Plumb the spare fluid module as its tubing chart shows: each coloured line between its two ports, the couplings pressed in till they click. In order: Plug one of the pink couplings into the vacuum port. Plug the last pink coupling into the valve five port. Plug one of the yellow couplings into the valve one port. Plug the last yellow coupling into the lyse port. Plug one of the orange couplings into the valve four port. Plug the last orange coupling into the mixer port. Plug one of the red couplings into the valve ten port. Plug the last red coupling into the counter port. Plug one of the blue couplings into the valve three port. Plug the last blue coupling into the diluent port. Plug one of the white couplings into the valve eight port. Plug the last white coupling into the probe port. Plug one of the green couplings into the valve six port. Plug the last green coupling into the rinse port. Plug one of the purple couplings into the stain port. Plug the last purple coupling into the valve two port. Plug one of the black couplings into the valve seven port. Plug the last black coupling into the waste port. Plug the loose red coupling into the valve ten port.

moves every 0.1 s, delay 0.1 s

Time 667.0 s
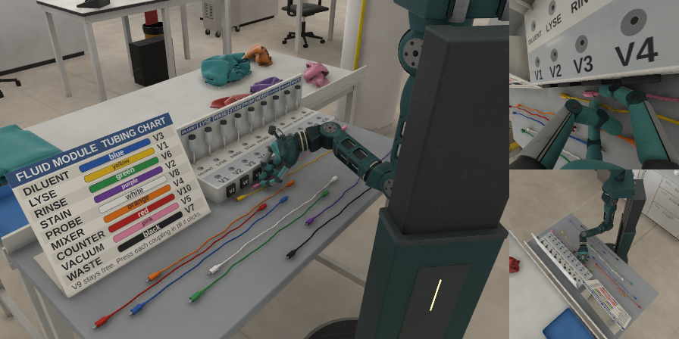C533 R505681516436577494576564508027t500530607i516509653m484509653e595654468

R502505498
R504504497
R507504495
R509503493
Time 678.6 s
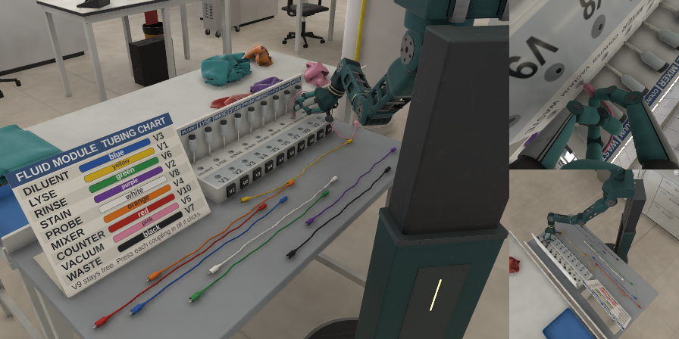C533 R540665605414546522454412507014t500529607i509505648m495503647e588630528

R505494496
R507495493
R506497494
hold
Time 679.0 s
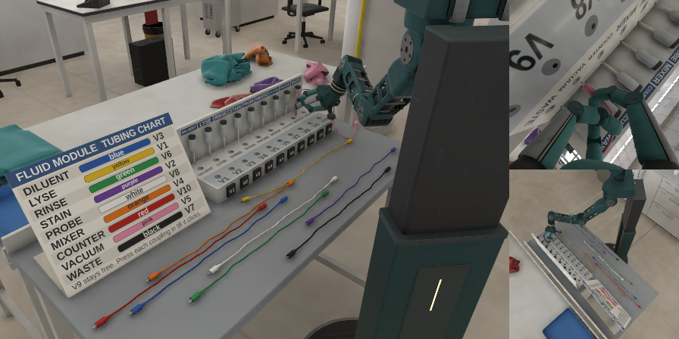C533 R541662603414547522454412507014t500530607i509505648m495503647e589631527

R500500500500499500500
hold
hold
R499504501501500503500
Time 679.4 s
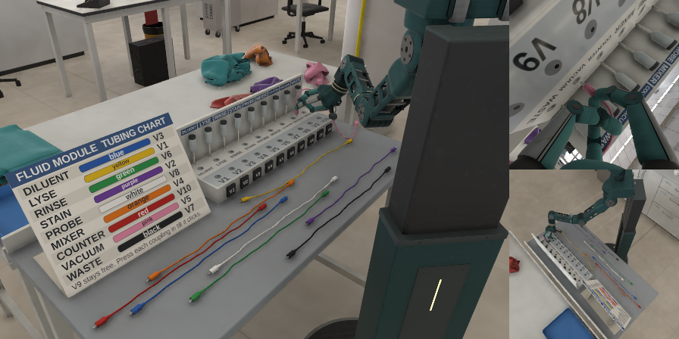C533 R542662603414547521454412506014t500530607i509505648m495503647e589631527

R498507503503499505500
R497508504502499504500
R496506504501500502500
R495505504
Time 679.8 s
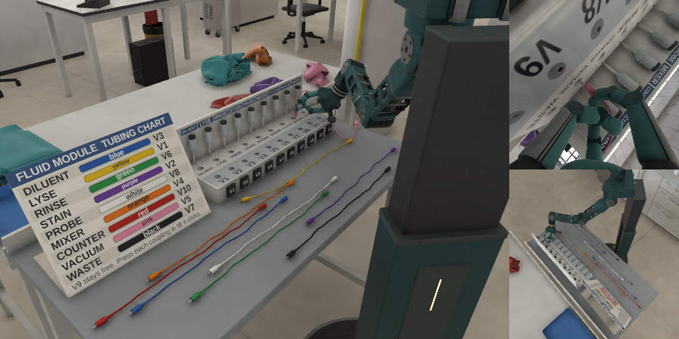C533 R541664604412542521458409504014t500530607i509505648m495503647e589631527

R496505503
R498504502
R501505499
hold
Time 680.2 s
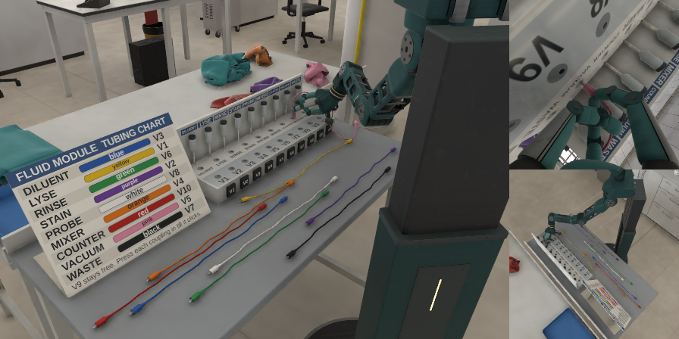C533 R540665605411541522459409503014t500530607i509505648m495503647e589631528

hold
hold
hold
R500500500
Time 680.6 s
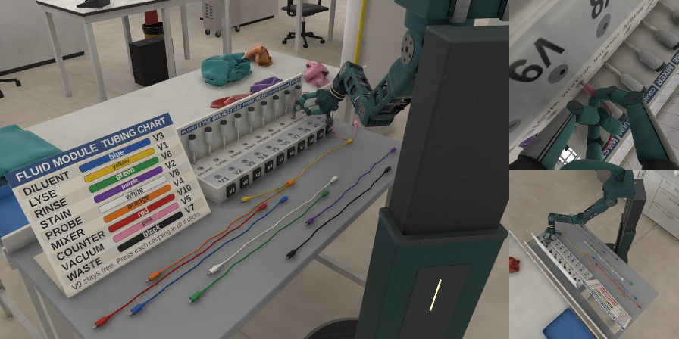C533 R540665605411540522459409503014t500529607i509505648m495503647e589631528

R500496500
R500494500
R501493499
R504494496
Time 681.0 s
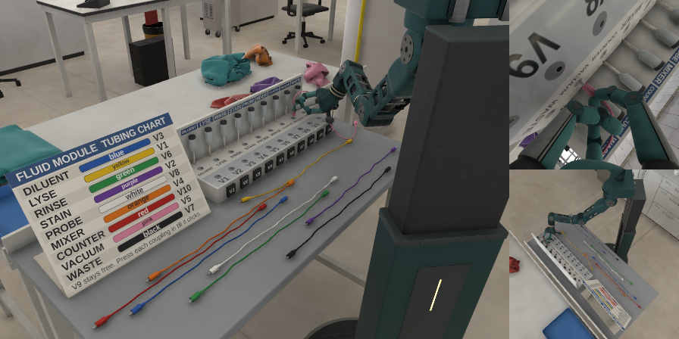C533 R540664605412541522458409504014t500530607i509505648m495503647e589631528

R507495493
R506497495
hold
hold
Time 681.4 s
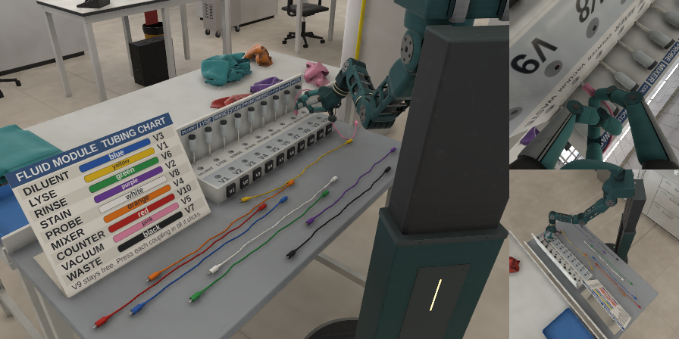C533 R542662603412541522458409504014t500530607i509505648m495503647e590632526

hold
R497503502501500502500
R495506503502500503500
R495507504
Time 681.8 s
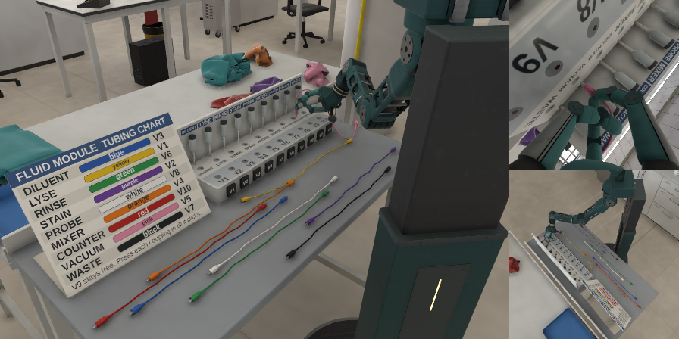C533 R541662604411540522459409503014t500530607i509505648m495503647e590632526

R496506504501500501500
R496505504
R496505503
R498505501
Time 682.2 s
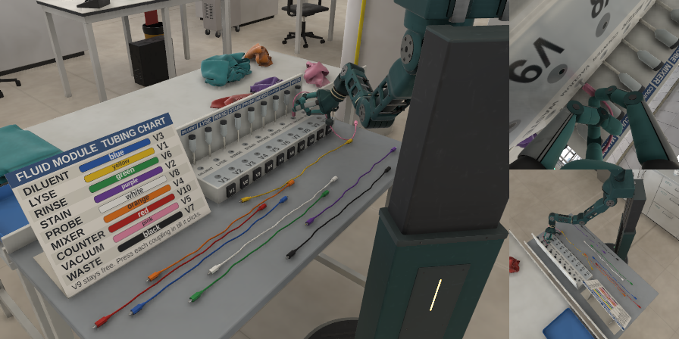C533 R540665605410538522461408501014t500530607i509505648m495503647e589632527

R500505500
hold
hold
hold
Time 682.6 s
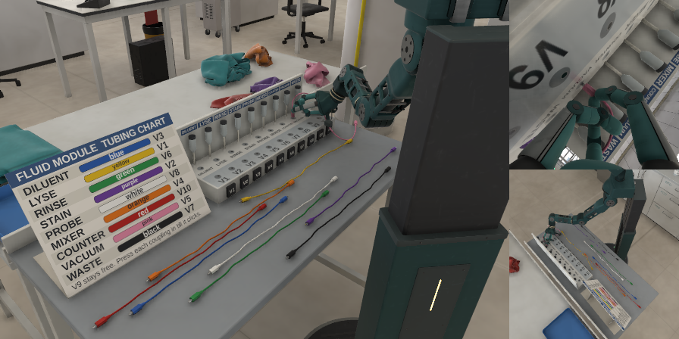C533 R539666606410538523462408501014t500529607i509505648m495503647e589631527

hold
R501506499
R501509499
R502511499
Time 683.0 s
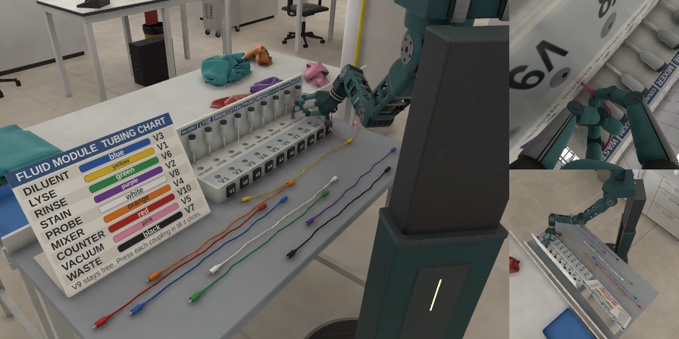C533 R539666606410537523462408501014t500530607i509505648m494503647e589631527

R502513500
R501513500
hold
R500508500
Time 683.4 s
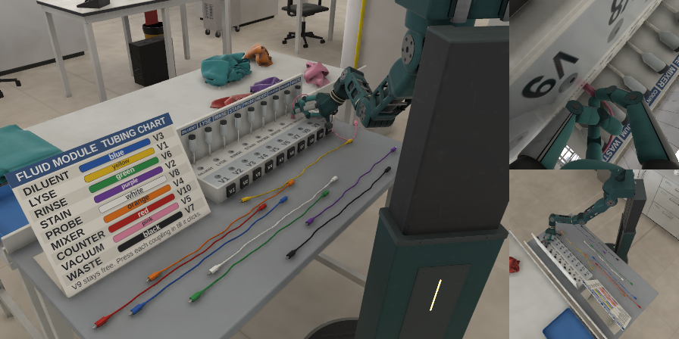C533 R539668606410537523463407500014t500530607i509505648m494503647e589631527

R500505500
hold
hold
R500501500
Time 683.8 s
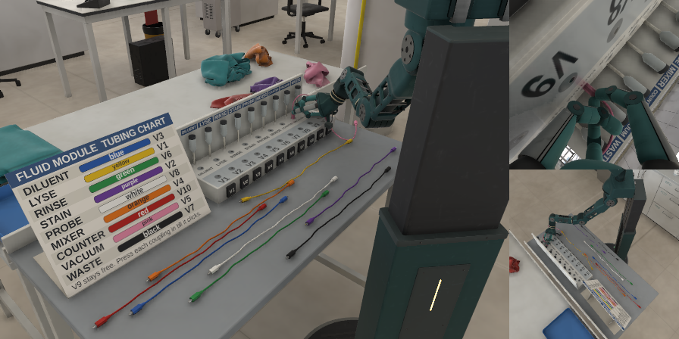C533 R539668606410537523462407501014t500530607i509505648m494503647e589631527

R499497500
hold
hold
hold
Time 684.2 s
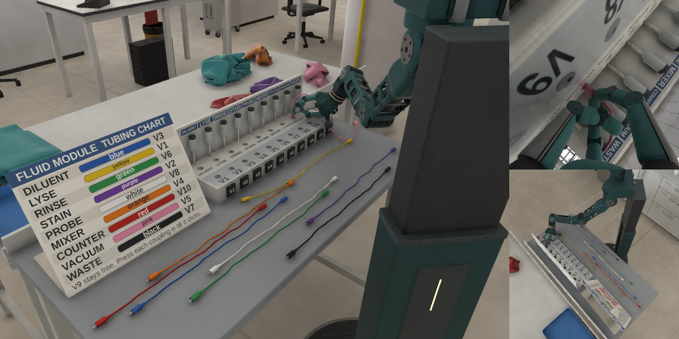C533 R539667605410538522461408502014t500530607i509505648m495503647e589632527

R500498500
Ri495497496m505497496
Ri509505499m489506501
Rt500500499m491505500
